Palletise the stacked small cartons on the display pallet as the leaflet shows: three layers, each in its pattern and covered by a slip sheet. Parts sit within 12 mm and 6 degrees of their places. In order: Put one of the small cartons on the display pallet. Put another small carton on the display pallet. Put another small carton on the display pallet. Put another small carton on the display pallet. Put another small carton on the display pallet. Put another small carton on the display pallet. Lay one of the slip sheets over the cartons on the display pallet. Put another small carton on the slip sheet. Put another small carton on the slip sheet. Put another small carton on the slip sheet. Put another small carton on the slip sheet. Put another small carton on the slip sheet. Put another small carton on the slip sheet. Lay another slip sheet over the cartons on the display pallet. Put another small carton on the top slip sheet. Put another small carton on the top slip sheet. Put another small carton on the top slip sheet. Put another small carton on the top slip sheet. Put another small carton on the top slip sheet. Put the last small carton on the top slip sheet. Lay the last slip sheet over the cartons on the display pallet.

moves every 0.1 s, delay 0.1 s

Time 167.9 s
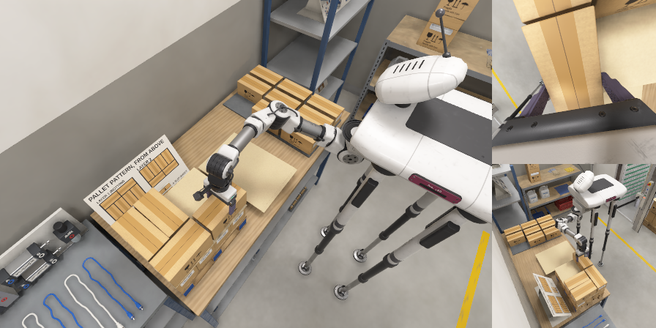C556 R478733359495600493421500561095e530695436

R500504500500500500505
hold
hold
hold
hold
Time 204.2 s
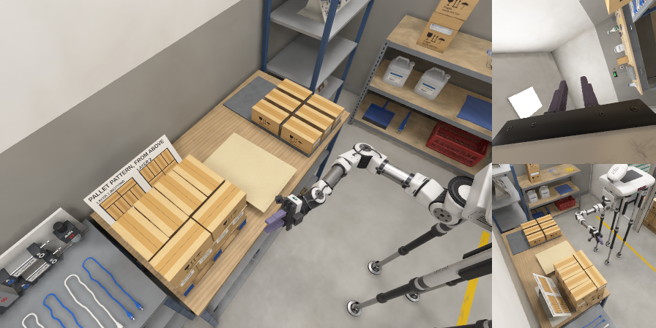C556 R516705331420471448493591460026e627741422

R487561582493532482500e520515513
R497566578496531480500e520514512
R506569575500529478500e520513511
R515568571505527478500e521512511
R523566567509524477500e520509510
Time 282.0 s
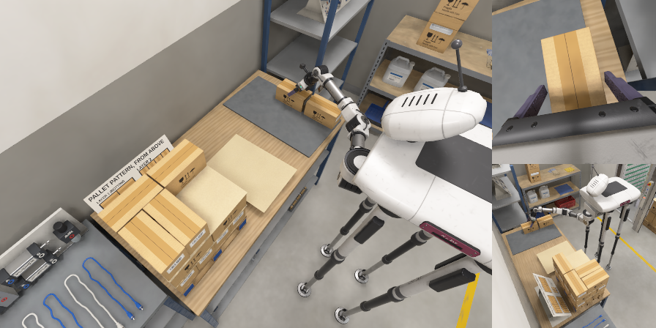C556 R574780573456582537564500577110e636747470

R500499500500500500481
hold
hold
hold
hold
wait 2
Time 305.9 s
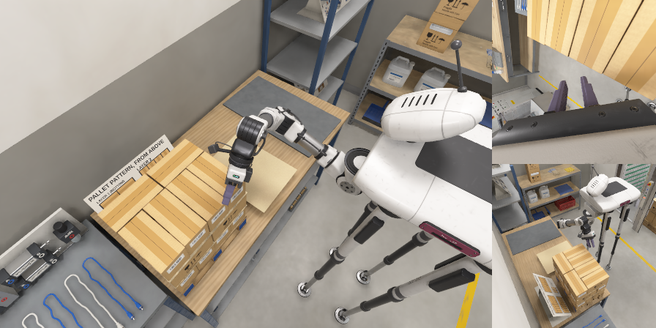C556 R486689342468581451503552585026e535699434

B494500500
B483499500
B470497500
B458496500
B449495500
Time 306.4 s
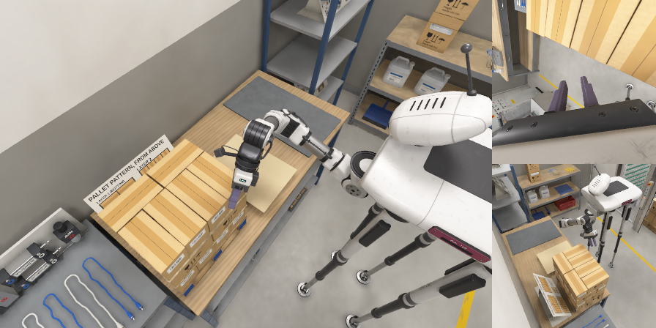C556 R495689337468581451503552585026e544699428

R501500499 B441494500
B436493500
B433493500
B433494500
B436494500
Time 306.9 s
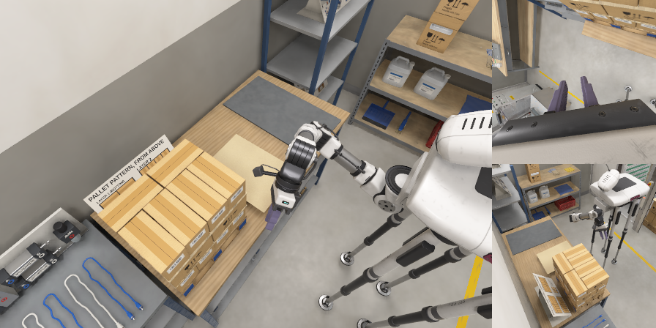C556 R524689319468581451503552585026e573699410

B441494500
B447495500
B456496500
B467497500
B479498501
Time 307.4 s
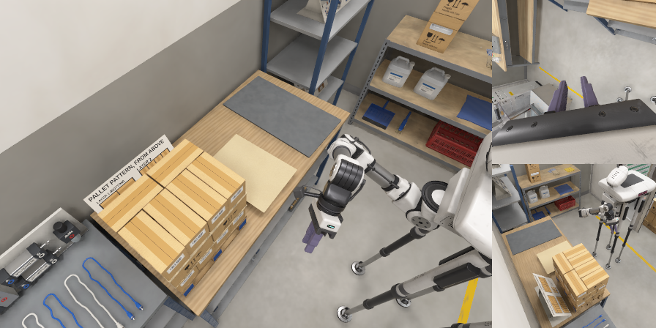C556 R545689306468581451503552585026e592699398

hold
hold
hold
hold
hold
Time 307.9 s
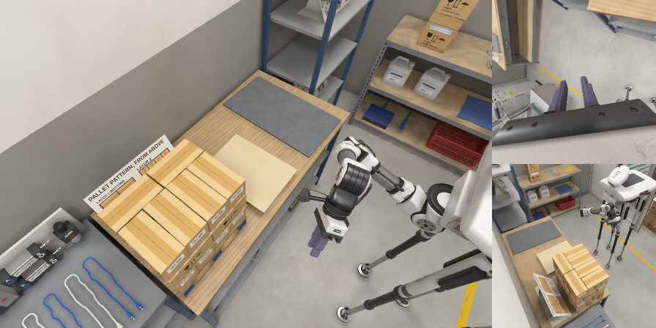C556 R547690304468581451503552585026e596699395

hold
hold
hold
hold
R500501499499499500500
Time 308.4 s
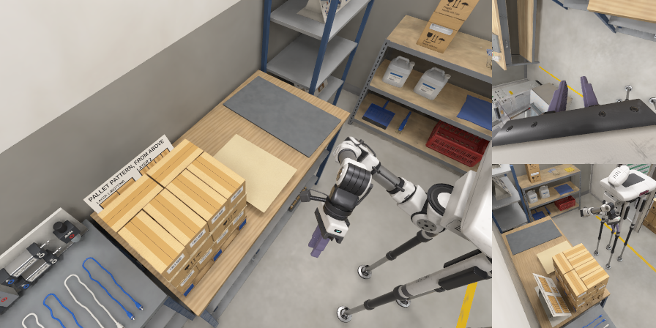C556 R548690304468581451503552585026e596699395

R499502497498498500500e501502503
R499504495496497500500e502502505
R500505493495496501500e503504507
R499506491493496501500e503506508
R499507490491495500500e504506509
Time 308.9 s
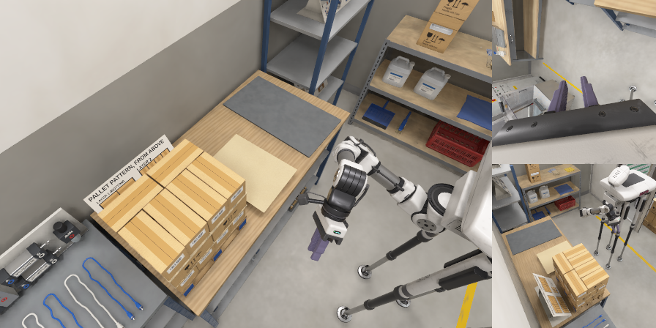C556 R547692301471577443498559581026e597701398

R499507489489494501500e506507512
R499507488487494501500e507510514
R499506488485494501500e507512515
R498505489483494501500e508513516
R497503490481495502500e510514518
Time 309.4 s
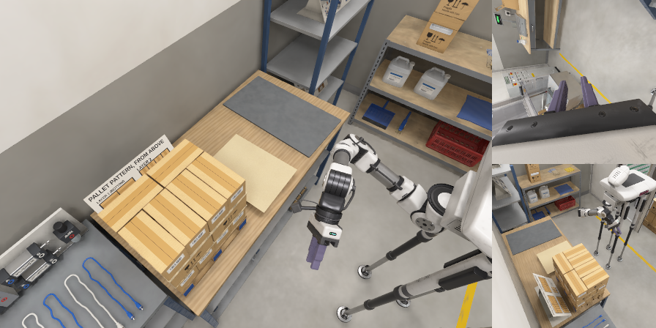C556 R547694295476563426490574566026e600705403

R496502493480497502500e511515518
R494499496478499502500e513516519
R491498501477502502500e515517520
R488496507476505502500e516518520
R484495513475508502500e517520520
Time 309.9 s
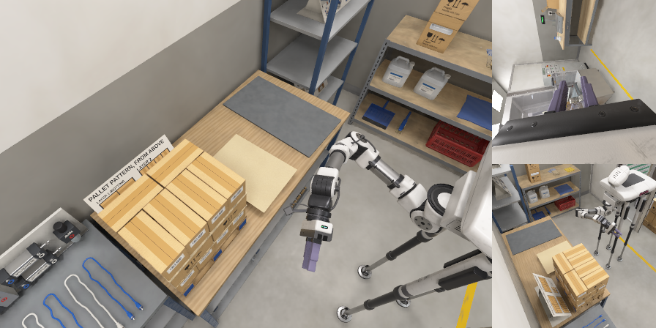C556 R543694294474526407486594530026e608714415

R480495520474511501500e519520520
R476497528475514501500e521519520
R473500537476518500500e522520519
R470505546477522499500e523521518
R469512554479525498500e524521517
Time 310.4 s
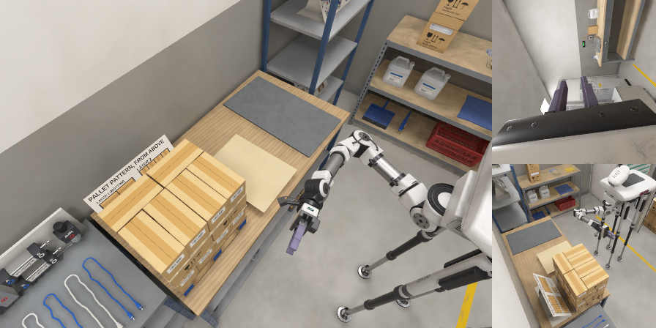C556 R532693307452488413487599494026e616722423

R470519560481528497500e525519516
R472527566484530495500e525518514
R478534570486530493500e526518513
R484542573488531490500e527517512
R491548573491532489500e525515510
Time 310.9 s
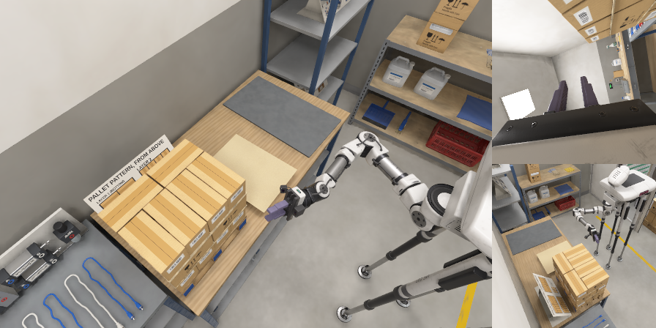C556 R518706341415473454486595471026e629733431

R498553571493531487500e524517508
R505558568495530485500e523516507
R513559564497528484500e522514505
R520561560499527483500e521515504
R524561556501525481500e520516503
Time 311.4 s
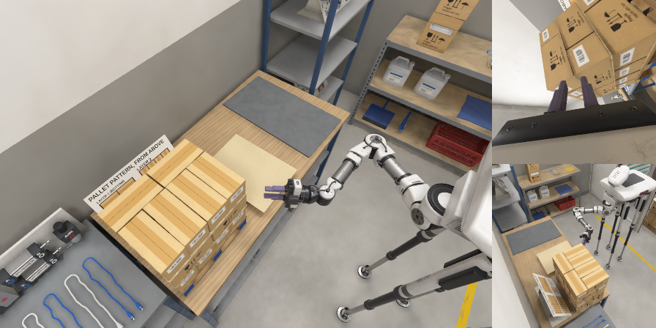C556 R522739379401499511495595468026e645744435

R528560551502523479500e519516502
R531559546503520478500e518517500
R532556539504517478500e516517499
R532551532504514478500e515517499
R530545525503511480500e512515498
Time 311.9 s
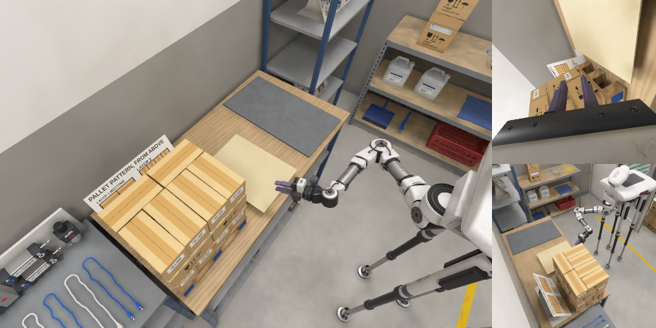C556 R538769401416533543522593471026e655753435

R527537519502508483500e511513498
R521528513501506486500e507510498
R516519509501504490500e505507498
R509512505501502494500e503504499
R504505502500501497500
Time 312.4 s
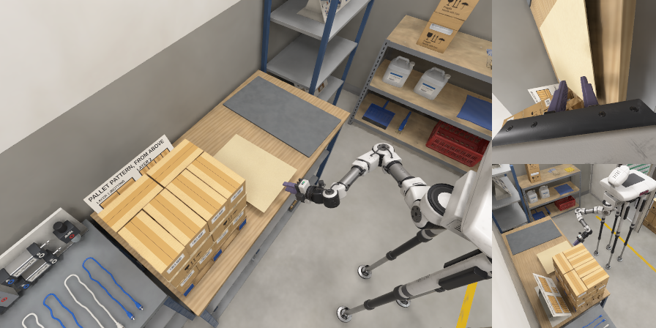C556 R548783408430549552539587470026e659758434

hold
hold
hold
R498507501
R496514501
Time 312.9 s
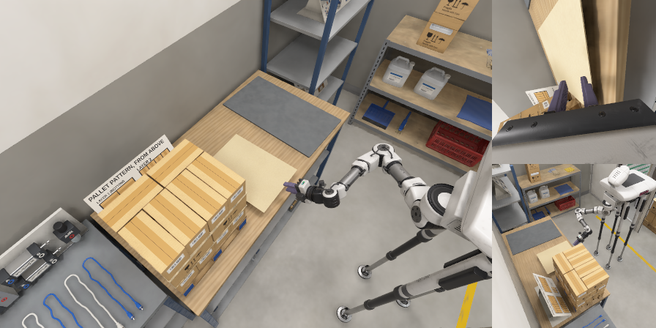C556 R548784408431550552540586470026e659758434

R494519502
R494520503
R496522501
R497520501
R496515502
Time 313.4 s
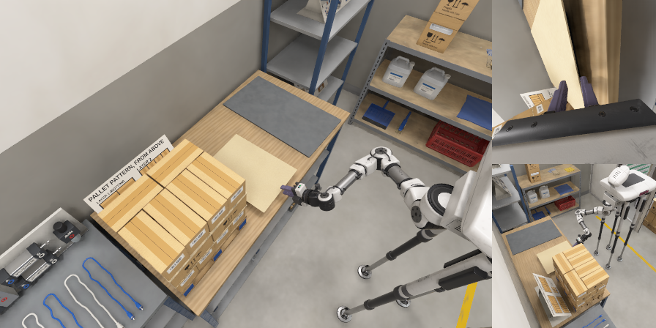C556 R546794409431550552540586470026e659762433

R494510505
R491505507
R490501508
R494500505
R498500502
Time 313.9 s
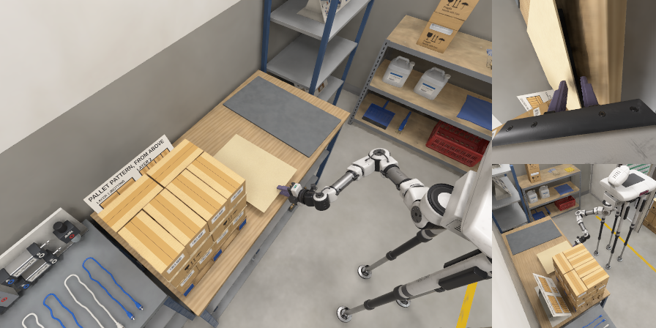C556 R542797412431550552540586470026e657764432

hold
R500499500500501500474
hold
hold
R500500500
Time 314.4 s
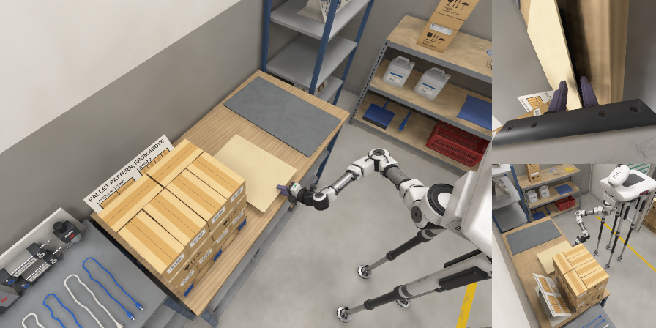C556 R542797412431550552540586469022e657764432

hold
hold
R500500500501499500500
R500494500504499504500
R499486500507500509500
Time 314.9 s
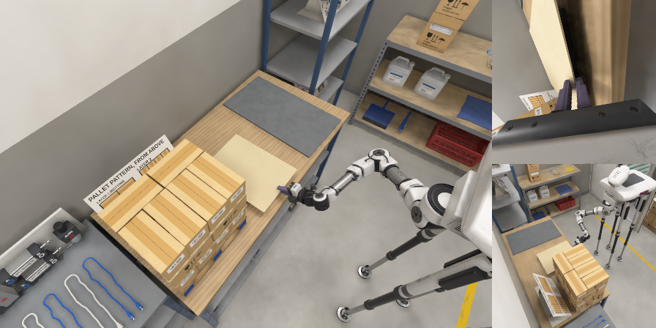C556 R542796412429546554536589472010e658764431

R498480501509500512500e503500500
R497475502510499513500
R497472502511499514500
R497470501510500513500
R498471500506500508500
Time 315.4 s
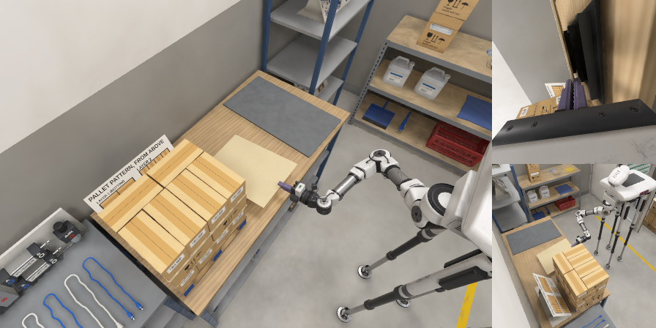C556 R540783413422516560513599490002e659765431

R499469500
R500462500e496482507
R499453500e494476509
R499446500e493474508
R500442501501500501500e494473507
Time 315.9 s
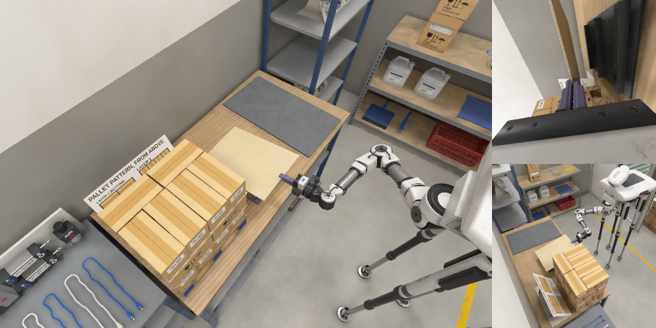C556 R540764413421514560511599491002e658759434

R500441501e493472506
R499441501e491471505
R499440500e490470504
R500440500e491469503
R500440500e491469502
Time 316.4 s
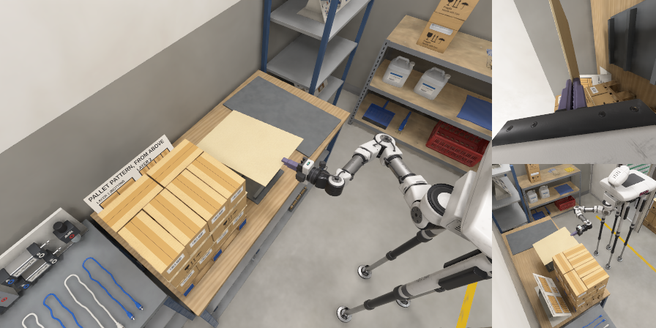C556 R540734413421514560511599492002e654744437

R500441501e491467500
R499441501e490468499
R499441501e492466498
R499442499500497501500
R498445498500494502500
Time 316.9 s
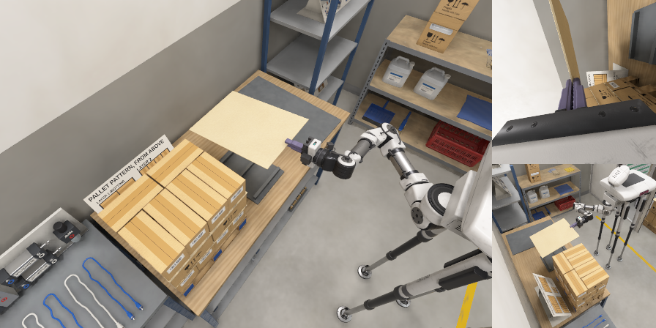C556 R540700413420514558511599492002e649724437

R493454495500489502500
R487465491500484502500
R482475488500482502500
R478481487500481503500
R476485484500481503500
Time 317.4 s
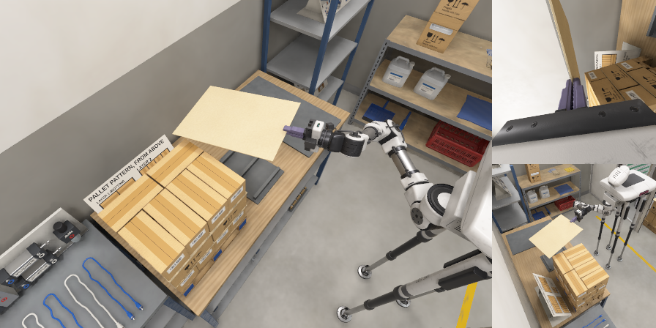C556 R533683408407512534510599494002e648722436

R475487483500481502500e493504499
R476488483500481502500
R476487483500481502500
R476488483500481502500
R476487483500482502500
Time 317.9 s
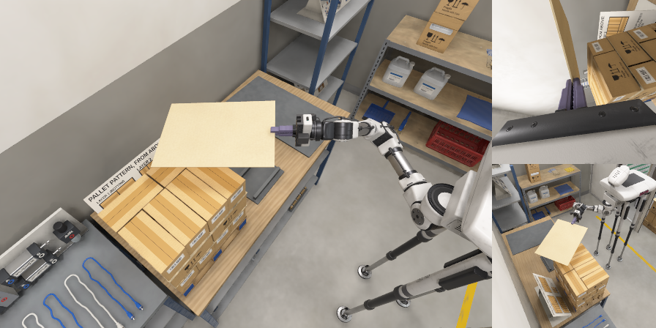C556 R520676399400509500509600498002e643723435

R477487483500482502500
R478487483500481502500
R478487483499481503500
R477487483499482503500
R477488483500482502500
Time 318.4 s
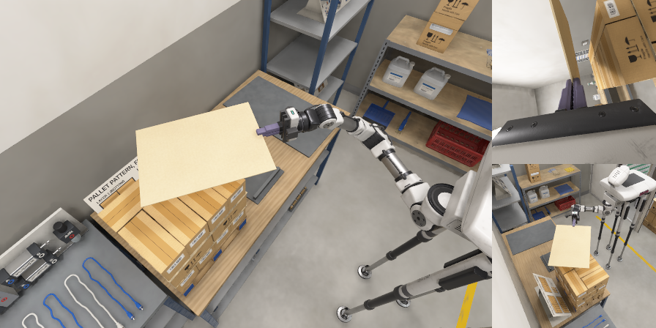C556 R510669391405505470506600499002e634722432

R478487483500482502500
R479488483500481502500
R479492483500481502500
R482502484500482502500e467499475
R487513487499483502500
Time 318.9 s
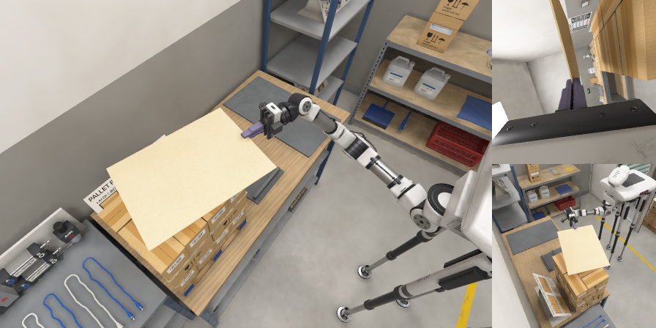C556 R498664383421503439503600501002e613724421

R494523492499484502500
R499530495499485502500
R501530497499490501500
R502525498500495501500
R501514499500498500500
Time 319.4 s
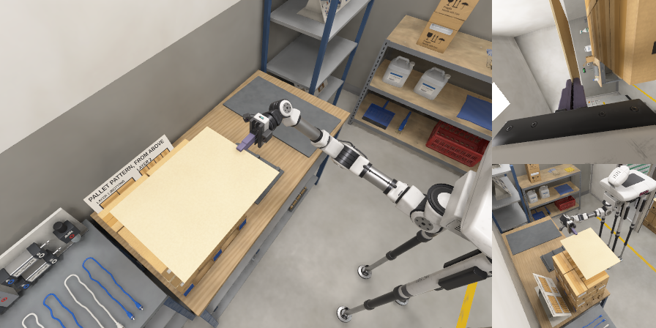C556 R496677380438500422500600500002e604730413

R501505500
hold
hold
B501500500
B510500500
B525500501
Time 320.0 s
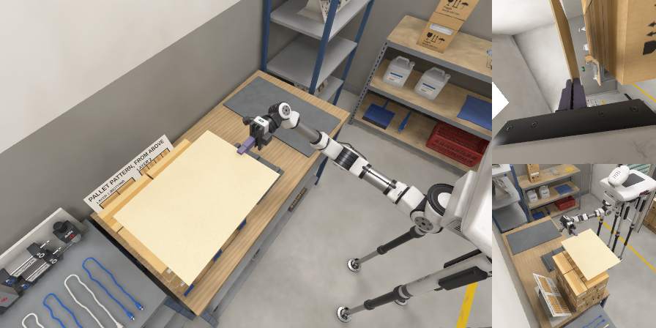C556 R496679380439500421500600500002e603733413

B540500501
B549500501
B549501501
B541501501
B525500501
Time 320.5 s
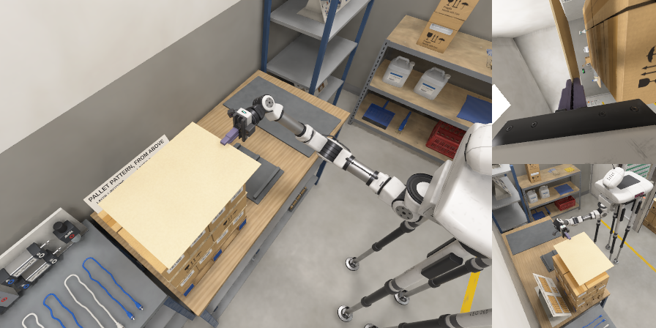C556 R478679392439500421500600500002e584733426

hold
R503497499
hold
hold
hold
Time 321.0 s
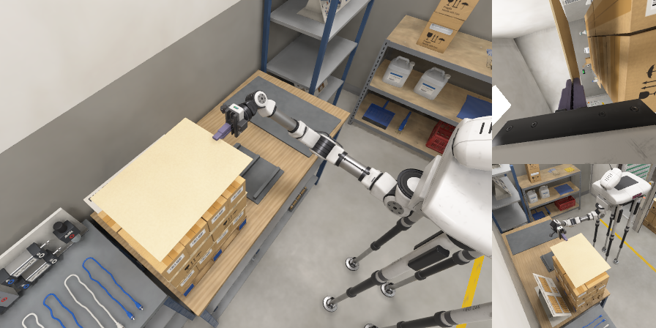C556 R476678394439500421500600500002e583733428

hold
hold
hold
hold
R499509501
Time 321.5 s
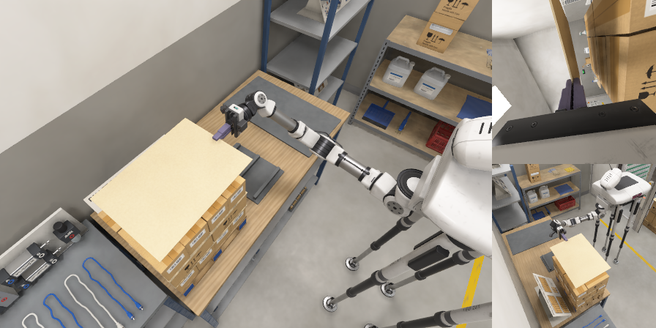C556 R476679394439500421500600500002e583733428

R499519501
R498531502
R498537503
R499538502e507525503
R499535501
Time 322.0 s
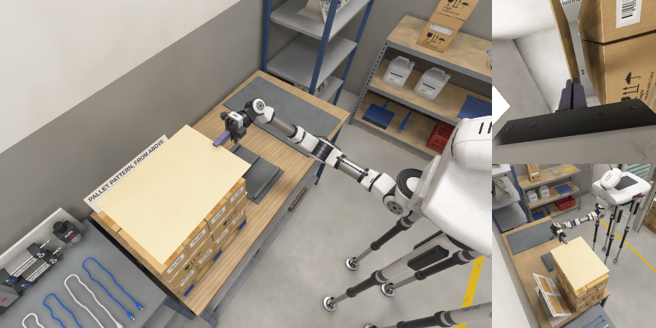C556 R475690395439500421500600500002e584742428

R500527500
R500519500500500500518
R500509500
hold
hold
